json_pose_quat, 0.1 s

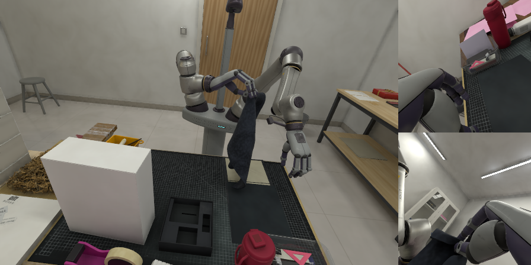R 554 280 419, 6 89 -45, -2 45 89, 0, tips 21 44 137, 23 62 140, 6 56 139, -12 52 134. L 571 477 161, 1 0 -100, -83 -56 -1, 50, tips 17 -18 137, 25 -84 138, 6 -85 138, -15 -86 134. Camera 1281 368 654, -81 -31 -50, -40 91 7
{"right": {"position": [0.554, 0.280, 0.419], "rotation": [0.030, 0.007, 0.851, 0.524], "gripper": 0.000, "thumb": [0.021, 0.044, 0.137], "index": [0.023, 0.062, 0.140], "middle": [0.006, 0.056, 0.139], "ring": [-0.012, 0.052, 0.134]}, "left": {"position": [0.571, 0.477, 0.161], "rotation": [0.001, -0.884, 0.468, -0.006], "gripper": 0.050, "thumb": [0.017, -0.018, 0.137], "index": [0.025, -0.084, 0.138], "middle": [0.006, -0.085, 0.138], "ring": [-0.015, -0.086, 0.134]}}

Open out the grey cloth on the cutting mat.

{"right": {"thumb": [0.022, 0.080, 0.118], "index": [0.021, 0.035, 0.127], "middle": [0.005, 0.042, 0.132], "ring": [-0.012, 0.053, 0.134]}, "left": {"index": [0.025, -0.085, 0.138], "middle": [0.005, -0.084, 0.138], "ring": [-0.015, -0.085, 0.134]}}
